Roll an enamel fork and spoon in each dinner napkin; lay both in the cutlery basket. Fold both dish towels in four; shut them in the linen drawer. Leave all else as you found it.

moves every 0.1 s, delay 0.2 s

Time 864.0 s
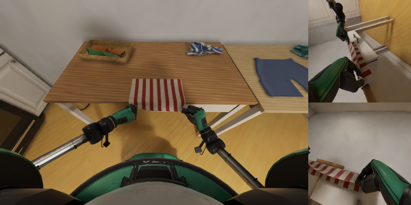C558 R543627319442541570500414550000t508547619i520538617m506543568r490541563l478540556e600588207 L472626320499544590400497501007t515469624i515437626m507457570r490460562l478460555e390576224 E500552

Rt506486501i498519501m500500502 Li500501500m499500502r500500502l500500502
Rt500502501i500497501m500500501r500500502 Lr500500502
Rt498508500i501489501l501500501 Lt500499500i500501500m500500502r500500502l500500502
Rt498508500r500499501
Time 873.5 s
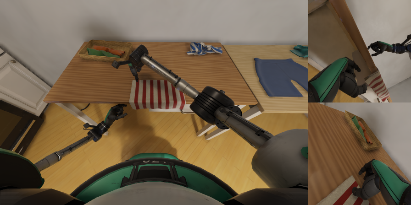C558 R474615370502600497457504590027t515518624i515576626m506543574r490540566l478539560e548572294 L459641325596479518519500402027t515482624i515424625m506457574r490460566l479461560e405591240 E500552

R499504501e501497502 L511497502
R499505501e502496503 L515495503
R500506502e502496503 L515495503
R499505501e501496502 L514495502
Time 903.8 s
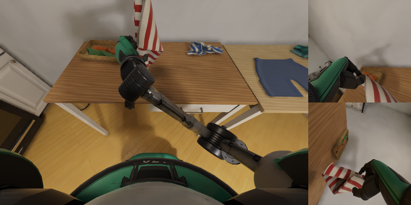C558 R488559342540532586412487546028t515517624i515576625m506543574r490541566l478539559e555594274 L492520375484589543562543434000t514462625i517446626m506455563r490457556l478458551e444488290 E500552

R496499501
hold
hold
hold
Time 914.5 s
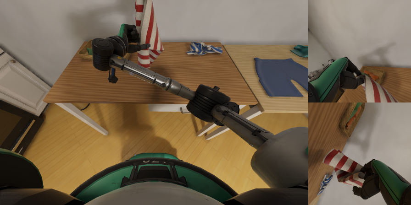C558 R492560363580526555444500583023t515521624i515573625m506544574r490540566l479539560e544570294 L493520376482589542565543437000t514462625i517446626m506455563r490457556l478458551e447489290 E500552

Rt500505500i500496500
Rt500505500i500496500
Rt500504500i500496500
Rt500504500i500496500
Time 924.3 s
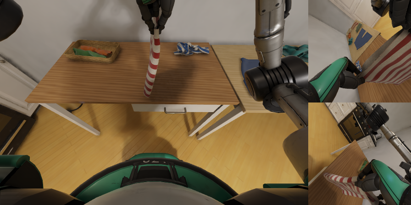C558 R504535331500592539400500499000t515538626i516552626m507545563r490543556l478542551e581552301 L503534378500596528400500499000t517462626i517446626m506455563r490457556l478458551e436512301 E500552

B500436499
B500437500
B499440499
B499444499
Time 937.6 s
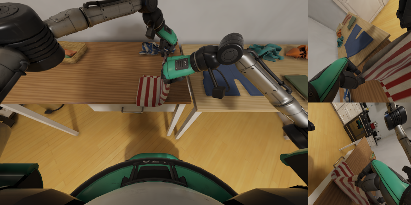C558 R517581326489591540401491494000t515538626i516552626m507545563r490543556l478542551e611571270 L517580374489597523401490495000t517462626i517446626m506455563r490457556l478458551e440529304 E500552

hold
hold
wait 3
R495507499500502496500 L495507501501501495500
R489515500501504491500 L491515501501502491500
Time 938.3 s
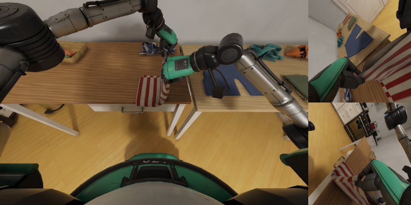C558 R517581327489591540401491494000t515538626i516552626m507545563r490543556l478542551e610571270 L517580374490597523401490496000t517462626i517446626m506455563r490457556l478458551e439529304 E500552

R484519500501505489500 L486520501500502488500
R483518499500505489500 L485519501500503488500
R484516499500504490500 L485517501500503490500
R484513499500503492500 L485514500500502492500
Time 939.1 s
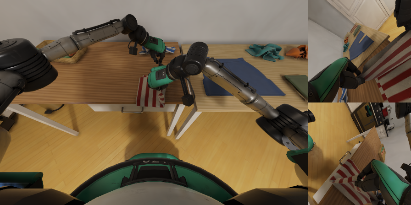C558 R508592326512591540401512503000t515538626i516552626m507545563r490543556l478542551e597575280 L508591374513596524401513501000t517462626i517446626m506455563r490457556l478458551e426543301 E500552

R482510499500503493500 L482511501500502493500
R482511499500503493500 L483511501500501493500
R483512499500503494500 L484512500500501493500
R484513499500503494500 L485513500500502493500
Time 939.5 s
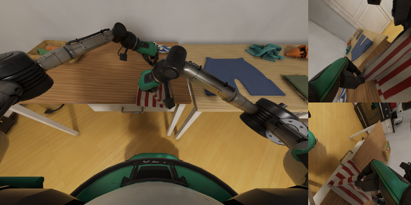C558 R501595326523589540403522507000t515538626i516552626m507545563r490543556l478542551e588576286 L501595374523594524403523504000t517462626i517446626m506455563r490457556l478458551e420548297 E500552

R486513499500503493500 L485513500500502493500
R487512499501503493500 L486513500500502492500
R487512499501503493500 L486514500500502492500
R486513498500503494500 L488514500500502493500
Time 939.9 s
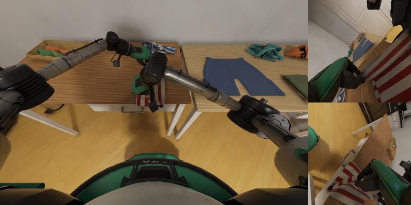C558 R495601326533586539406531511000t515538626i516552626m507545563r490543556l478542551e579576289 L496600373533591523406533506000t517462626i517446626m506455563r490457556l478458551e418554294 E500552

R487514498500503494500 L488513500500502493500
R488513499500503494500 L489513500500502493500
R490512499500503494500 L490512500500501494500
R492511500500502495500 L492511500500501494500
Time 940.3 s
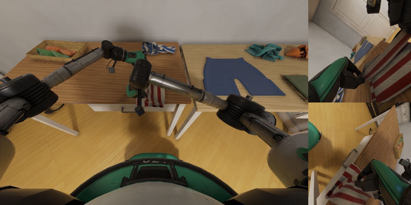C558 R490606326542582537409540516000t515538626i516552626m507545563r490543556l478542551e570577291 L491605373543587523410542509000t517462626i517446626m506455563r490457556l478458551e418560292 E500552

R493511499500502495500 L494511500500501495500
R493510499501502495500 L495510501500501495500
R493510500501502495500 L495510501500501496500
R493510500500502496500 L494510501500501495500
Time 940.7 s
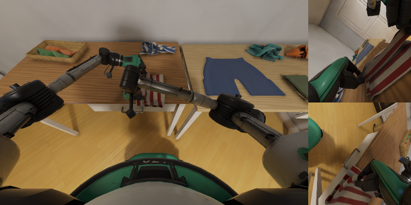C558 R487610326550579536413547519000t515538626i516552626m507545563r490543556l478542551e564577292 L487610373551583522414550510000t517462625i517446626m506455563r490457556l478458551e419564291 E500552

R493511499500502496500 L494510501500502495500
R493510499500502496500 L494510500500501496500
R495506499 L497506500500501497500
hold
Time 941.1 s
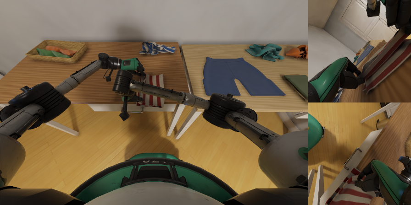C558 R484615326556575535417552521000t515538626i516552626m507545563r490543556l478542551e558577292 L485614373557580521418555512000t517462625i517446626m506455563r490457556l478458551e424567292 E500552

hold
hold
hold
R497503499500501498500 L498502499500500498500
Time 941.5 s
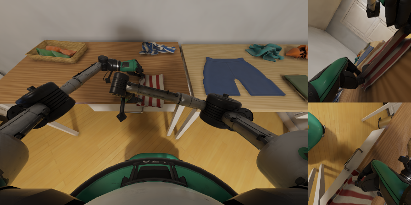C558 R483616326558574534419554522000t515538626i516552626m507545563r490543556l478542551e556577292 L484616373559578520419558512000t517461625i517446626m506455563r490457556l478458551e426567292 E500552

R495506498500501497500 L496504498501501497500
R496505498500501497500 L496504498
L499501499500500499500
hold
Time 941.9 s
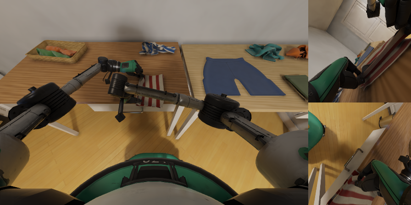C558 R482617326560573534420555523000t515538626i516552626m507545563r490543556l478542551e554577292 L483617373561577521420559513000t516461625i517446626m506455563r490457556l478458551e426568292 E500552

hold
L500499500
Rt502522492i503481492 Lt500479492i503521491
Rt502512495i502491496m500499503r500499502l500499501 Lt500489495i502511495m500501503r500502502l500501501
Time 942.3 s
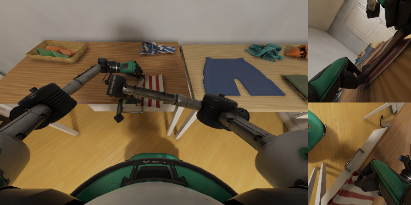C558 R482618326561572533421557523000t515538626i516552626m507545563r490543556l478542551e553577292 L483617373561576521421560513000t516461625i517446626m506455563r490457556l478458551e427568292 E500552

Rt500497498i499506499m500499506r500499503l501498506 Lt499503498i499496498m500502507r500504505l501501503
R500499500t499489499i496514500m500498509r500499506l501498505 Lt498512499i497488499m500501507r500501506l501502508
Rt500487500i498514499m500499508r500499505l501499507 Lt498514500i498487499m500500505r500501505
Rm500500505 Lm500500503
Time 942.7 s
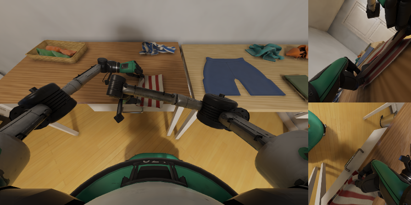C558 R482618326561572533421557523000t515538624i517555625m507544567r490542558l479540554e553577292 L483617373561576521421560513000t517462624i517444625m506457568r490460559l478459553e427568292 E500552

Rt500496500i500503500r500500502l500499502 Lt499504500i499497500m500500502r500500502
Rm500501501r500500502l500500501 Lm500500502r500500502l500500501
Rr500500502 Lt500499500m500500502r500500502
Rr500500502 Lm500500502r500500502
hold
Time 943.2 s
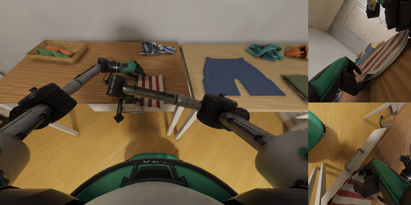C558 R482618326561572533421557523014t515526624i515568626m507544574r490541564l479539559e553577292 L483617373561576521421560513014t515474624i515433625m506457572r490460564l479461559e427568292 E500552

Rr500499501
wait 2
R496498499t500497500i500503500 L496498500t500503500i500497500
R492496499 L491496500
R489494498t500498500 L488494501i500498500
R489494498e492492504 L489493500
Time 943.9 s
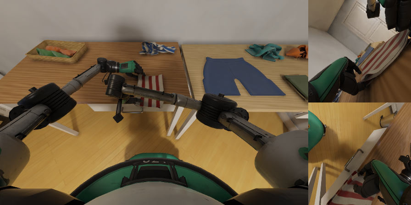C558 R481617326561572533421556523016t515525624i515569626m507544574r490540566l479539559e552576292 L482617373561576521421560513015t515474624i515431625m506457574r490460566l478461560e426568292 E500552

R490495499e492489506 L490494500
R490494499500500501500e494488506 L490494499
R489488497500498505500e500489507 L486489500500498503500
R488481494500496509500e508488509 L483482499499496506500
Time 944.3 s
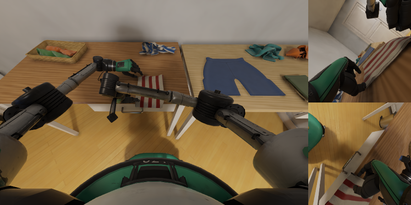C558 R477615325561572533421557523018t515524624i515570626m507544574r490540566l479539559e549574293 L478615373561576521421560513017t515476624i515430625m506457574r490460566l478461560e424567291 E500552

R488478492500495512500e511492507 L480479499499494507500
R487477491500495512500 L480478500500494506500
R488477492500495512500 L480479500500494506500
R489479493500495511500 L482480499499495506500
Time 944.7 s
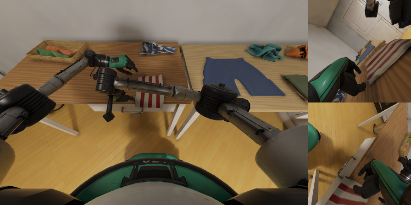C558 R471608323549579536413546519018t515524624i515570626m507544574r490540566l479539559e550569296 L470608373554581523416554507017t515476624i515430625m506457574r490460566l478461560e414565288 E500552

R493487496499496507500 L488488499499497504500
L495495500
R500500500500500501500
hold
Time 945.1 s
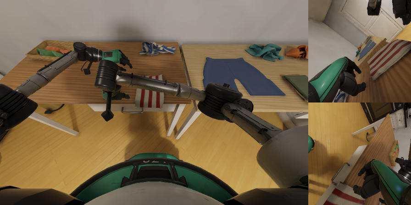C558 R467602321537585539407535513018t515524624i515570626m507544574r490540566l479539559e553569296 L464602373547585526412548502017t515476624i515430625m506457574r490460566l478461560e405561284 E500552

hold
hold
hold
R514495506500505505500 L499495498500495500500t500506500i500494500
R528491512499510510500 L497491496499490501500e480494485
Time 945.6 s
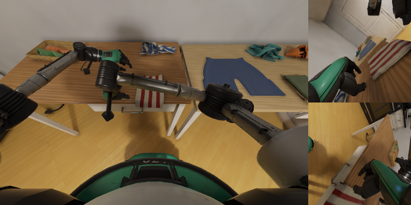C558 R467602321536585539407534513018t515524624i515570626m507544574r490540566l479539559e553570296 L464602373547585526412548502017t515476624i515430625m506457574r490460566l478461560e405561284 E500552

R537490516499513513500 L497488495499487501500e476491481
R537490515499514514500 L498487494499487500500t500503500i500498500
R537489515499514514500 L497487494499487499500
R536488514499513513500 L496487494499487499500
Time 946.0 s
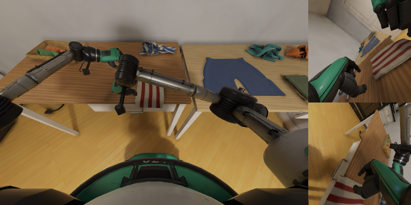C558 R478599325529590533406521526018t515524624i515570626m507544574r490540566l479539559e564572295 L463598372542585531412547489026t515482624i515424625m506457574r490460566l478461560e399559279 E500552

R536488514499513513500 L496488495499488500500
R536488514499513513500 L496487495499488500500
R537488515500513513500 L497487495499488500500
R537489516500513513500 L497488495499487500500
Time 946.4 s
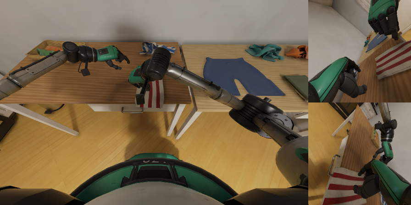C558 R492594331516595527410503543018t515524624i515570626m507544574r490540566l479539559e581575289 L461593370536586537416547473027t515483624i515424625m506457574r490460566l478461560e392555272 E500552

R536491517499513513500 L498488496499487500500
R534494518499514512500 L498488496498488499500
R532497521499515509500 L498489496494490496500
R530499525499517505500 L498490497490491492500
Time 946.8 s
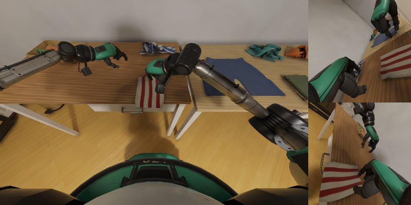C558 R506590338503597524421487559018t515524624i515570626m507544574r490540566l479539559e595576281 L459588368529586541422547457027t515483624i515424625m506457574r490460566l478461560e387550267 E500552

R529502528499517503500 L498491498487491489500
R528504529499517502500 L500492497486492489500e498492500
R529505528498517502500 L501492497486492489500e498491500
R529504528498518503500 L501492496486492489500
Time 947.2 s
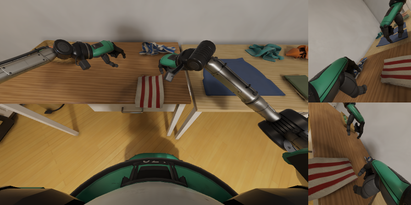C558 R518590348500597522438483576018t515524624i515570626m507544574r490540566l479539559e600576276 L459584367535588533435548441027t515483624i515424625m506457574r490460566l478461560e385546265 E500552

R528504528499518503500 L500492497487492489500
R527505528499518503500e499498503 L500493497487492489500
R528505529499517502500 L500492497486492489500
R529504530499517502500 L500492496486492489500
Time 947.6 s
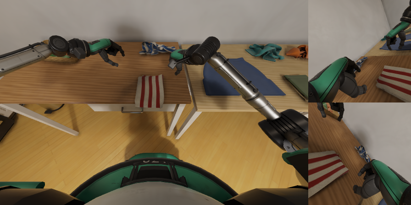C558 R530592360501598519460483590018t515524624i515570626m507544574r490540566l479539559e600576276 L460581365545587520450544426027t515483624i515424625m506457574r490460566l478461560e384543265 E500552

R528503529499517503500 L500492497487491489500
R528503529499518503500 L501493497487491489500
R528503529499518502500 L501493497486492489500
R527503529499518502500 L500493497486492489500
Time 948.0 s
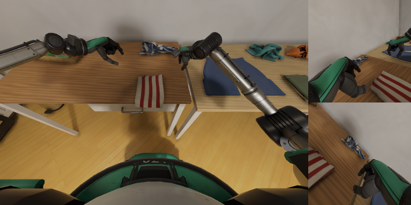C558 R541594372502599517483484597018t515524624i515570626m507544574r490540566l479539559e599575278 L460578363557581511466535413027t515483624i515424625m506457574r490460566l478461560e384541264 E500552

R528503530499517502500 L500493496487492489500
R526503527499516503500 L500494495488492489500
R517501517500510502500 L500496497492495493500
R507500506501504500500
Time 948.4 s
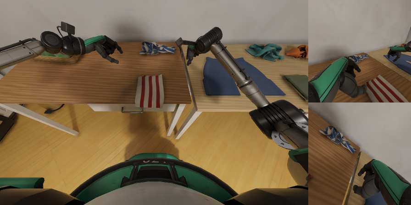C558 R553595384502599514508486599018t515524624i515570626m507544574r490540566l479539559e594574283 L461575361569572503482522404027t515483624i515424625m506457574r490460566l478461560e383540263 E500552

hold
hold
hold
B502505500
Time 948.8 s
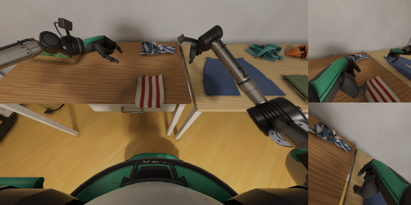C558 R556596387502599514515486598018t515524624i515570626m507544574r490540566l479539559e592573285 L461574361572569502485518403027t515483624i515424625m506457574r490460566l478461560e383540262 E500552

B507513500
B512523500
B516531501
B520540501
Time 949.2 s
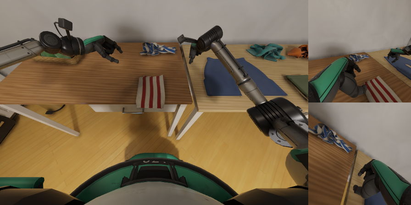C558 R556596387502599514515486598018t515524624i515570626m507544574r490540566l479539559e592574285 L461573361572570502485518403027t515483624i515424625m506457574r490460566l478461560e382540262 E500552

B525548501
B528554501
B530558501
R498500501 B531562501
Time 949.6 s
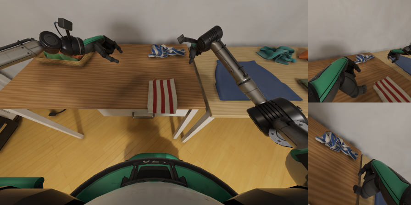C558 R556596387502599514515486598018t515524624i515570626m507544574r490540566l479539559e595573283 L461574361572570502485518403027t515483624i515424625m506457574r490460566l478461560e385540261 E500552

B533564501
B533564501
B532562501
B530559501
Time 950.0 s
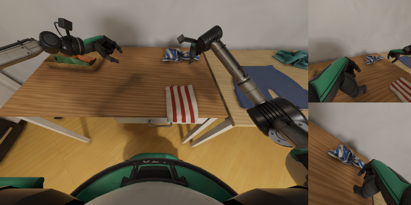C558 R556596387502599514515486598018t515524624i515570626m507544574r490540566l479539559e596573283 L461574361572569502485518403027t515483624i515424625m506457574r490460566l478461560e386540261 E500552

B528555501
B525549500
B522542500
B518534501
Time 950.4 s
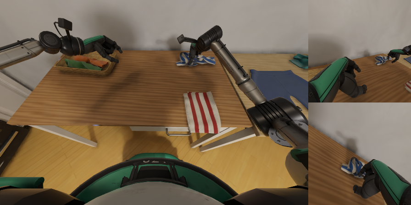C558 R556596387502599514515486598018t515524624i515570626m507544574r490540566l479539559e595573283 L461574361572569502485518403027t515483624i515424625m506457574r490460566l478461560e386539261 E500552

B513525501
B507515500
hold
hold
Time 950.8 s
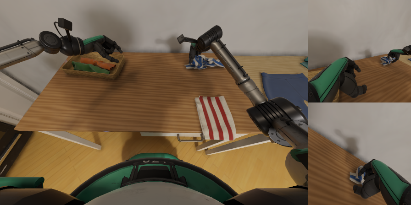C558 R556596387502599514515486598018t515524624i515570626m507544574r490540566l479539559e594573284 L461574361572569502485518403027t515483624i515424625m506457574r490460566l478461560e384539261 E500552

L503498498
hold
hold
hold
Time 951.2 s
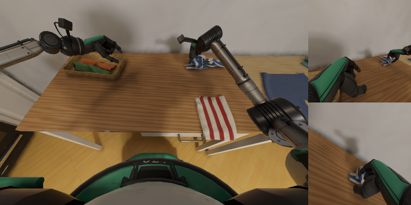C558 R556596387502599514515486598018t515524624i515570626m507544574r490540566l479539559e592573285 L461574361572570502485518403027t515483624i515424625m506457574r490460566l478461560e382540263 E500552

hold
hold
R500502502500492498500t500504500i499496500
R499505505500485496500t500505499i500495499
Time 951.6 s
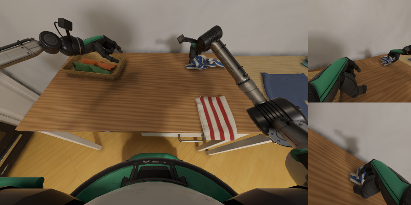C558 R556596387502599514515486598018t515524624i515570626m507544574r490540566l479539559e592573285 L461574361572569502485518403027t515483624i515424625m506457574r490460566l478461560e383539262 E500552

R500506506499481496500t500502500i500497500
R500506506499481496500t501503500i501495499
R500505506500480496500t501508499i501490498m500500498r500501498l500500498
R499506506500480496500t500501500i500498500m499500500r500500501l500499500
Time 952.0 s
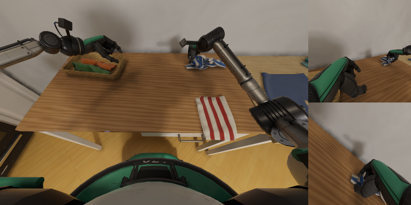C558 R556598389504599514494487599013t515527624i515566625m507544574r490540566l479539559e594572285 L461574361572569502485518403027t515483624i515424625m506457574r490460566l478461560e383539262 E500552

R499506506500481496500i499503501r500500501l500500501
R499506506500481496500t499496501i499506501l500500501
R499505506500481496500
R499506506500481496500
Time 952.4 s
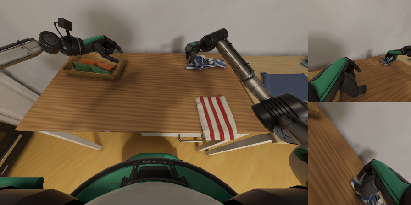C558 R555600392506599515466488593009t515529624i515563625m506544574r490540566l479539560e594570286 L461574361572569502485518403027t515483624i515424625m506457574r490460566l478461560e383539262 E500552

R499506506500481496500
R500506505500481495500
R500507505500483492500
R500508505501485489500
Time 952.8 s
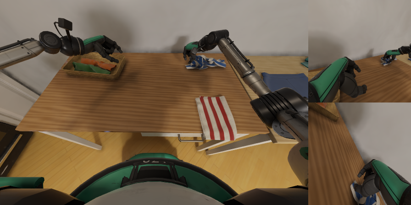C558 R555603394508598516441491581012t515528625i515565625m506544574r490540566l478539560e592568289 L461574361572569502485518403027t515483624i515424625m506457574r490460566l478461560e383539262 E500552

R500508505501486488500
R500508505501487488500
R500508505501487488500
R501509505501487487500
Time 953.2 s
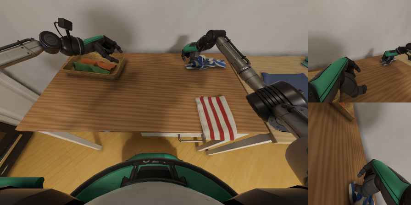C558 R555606397519596520425501566012t515528625i515565625m506544574r490540566l478539560e589565292 L461574361572569502485518403027t515483624i515424625m506457574r490460566l478461560e383539262 E500552

R501508505501487487500
R501509504501487488500
R501509505501487488500
R501509505501487488500
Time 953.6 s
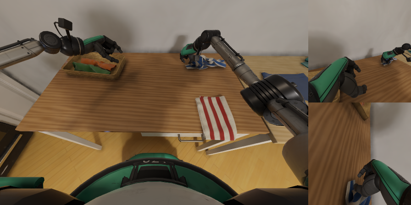C558 R556610399531591526415515551012t515528625i515565625m506544574r490540566l478539560e584562296 L461574361572569502485518403027t515483624i515424625m506457574r490460566l478461560e383539262 E500552

R500508505501487488500
R501508505501488488500
R501505503501492492500
hold
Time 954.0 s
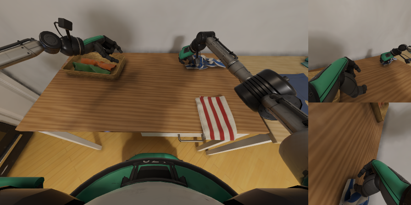C558 R557613401541585534411529535012t515528625i515565625m506544574r490540566l478539560e579560298 L461574361572569502485518403027t515483624i515424625m506457574r490460566l478461560e383539262 E500552

hold
hold
R501503499
R501505499
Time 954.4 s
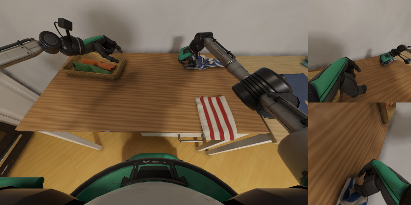C558 R557614402543582537411533531012t515528625i515565625m506544574r490540566l478539560e577560299 L461574361572569502485518403027t515483624i515424625m506457574r490460566l478461560e383539262 E500552

R501507498
R501506498
R502506498
R501506498
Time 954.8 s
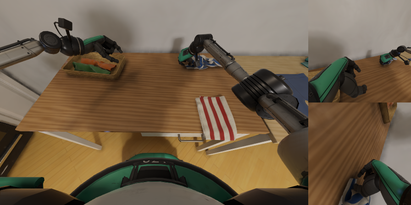C558 R557616402543582537411533531012t515528625i515565625m506544574r490540566l478539560e577560299 L461574361572569502485518403027t515483624i515424625m506457574r490460566l478461560e383539262 E500552

R501507498
R501506498
hold
R501502499
